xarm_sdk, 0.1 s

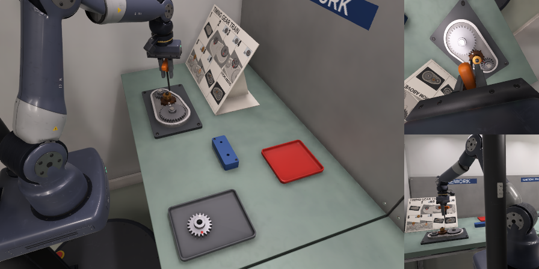R 454 302 160, 0 0 -100, -91 42 0, 17. Base. Camera 309 -532 664, 22 68 -69, 95 -33 -2
arm.set_servo_cartesian([454.3, 301.7, 160.3, 179.9, -0.3, -115.0])
arm.set_gripper_position(134)
base.move(0.0, 0.0, 0.0)

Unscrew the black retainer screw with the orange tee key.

arm.set_servo_cartesian([448.2, 317.3, 153.3, 179.9, -0.3, -115.6])
arm.set_gripper_position(1)
base.move(0.1, 0.2, 0.0)
